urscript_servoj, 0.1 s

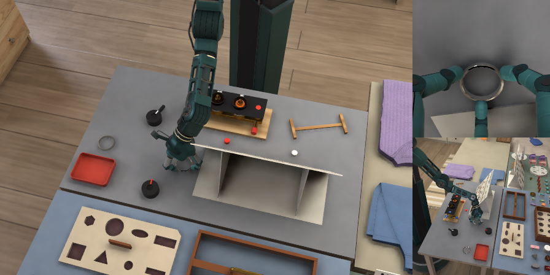R joints -43 32 36 -40 -45 -111, 472 296 20, 0 0 -100, -100 4 0, 55, tips 0 -35 152, 31 18 152, -32 18 152. Torso joints 838. Base. Camera 807 928 1321, -30 -43 -85, -79 61 -3
servoj([-0.7507, 0.5535, 0.6335, -0.7046, -0.7890, -1.9424])
rq_move(159)
set_thumb([0.000, -0.035, 0.152])
set_index([0.031, 0.018, 0.152])
set_middle([-0.032, 0.018, 0.152])
set_torso([0.838])
set_base([0.000, 0.000, 0.0000])

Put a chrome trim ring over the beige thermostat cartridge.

servoj([-0.7467, 0.5324, 0.7030, -0.6743, -0.8236, -1.9892])
rq_move(185)
set_thumb([0.000, -0.029, 0.151])
set_index([0.023, 0.014, 0.150])
set_middle([-0.023, 0.014, 0.150])
set_base([0.000, 0.000, -0.0003])
